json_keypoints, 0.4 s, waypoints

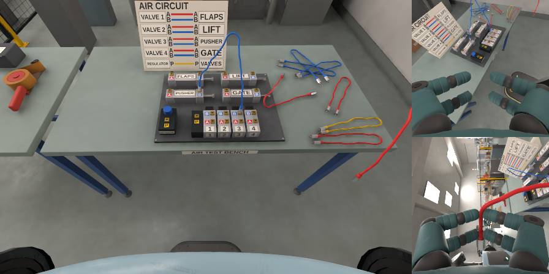R 334 -413 1358, 63 77 -1, -1 0 -100, 3, tips 19 -8 108, 19 10 108, -19 11 108, -19 -10 107. L 381 381 1240, 45 -60 -66, -86 -50 -13, 26, tips 19 21 109, 19 -21 109, -19 -21 109, -19 21 109. Base. Head 0 57. Camera 121 0 1478, 54 0 -84, 0 -100 0
{"right": {"points": [257.5, -506.0, 1359.4, 333.8, -413.2, 1369.8, 333.5, -413.2, 1347.2], "thumb": [18.5, -8.3, 107.8], "index": [18.6, 10.5, 108.2], "middle": [-18.6, 11.1, 107.8], "ring": [-18.6, -9.7, 107.2]}, "left": {"points": [327.0, 452.6, 1319.1, 361.5, 369.4, 1236.5, 400.8, 392.4, 1242.6], "thumb": [18.6, 21.0, 109.2], "index": [18.6, -21.2, 109.2], "middle": [-18.6, -21.2, 109.0], "ring": [-18.6, 21.2, 109.1]}, "base": [0.0, 0.0, 0.000], "head": [0.000, 0.996]}

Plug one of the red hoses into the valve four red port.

{"right": {"points": [257.4, -505.7, 1361.1, 333.7, -412.9, 1370.0, 333.4, -412.9, 1350.1], "thumb": [18.6, 0.2, 101.7], "index": [18.6, -2.9, 98.7], "middle": [-18.6, -1.0, 98.5], "ring": [-18.6, 1.6, 98.4]}, "left": {"points": [327.3, 453.0, 1320.4, 360.8, 369.3, 1237.8, 401.0, 392.4, 1244.0], "thumb": [18.6, 21.0, 109.1], "index": [18.6, -21.7, 109.2], "middle": [-18.6, -21.5, 108.9], "ring": [-18.6, 21.6, 108.9]}, "base": [-0.2, 0.0, 0.000], "head": [-0.002, 0.996]}
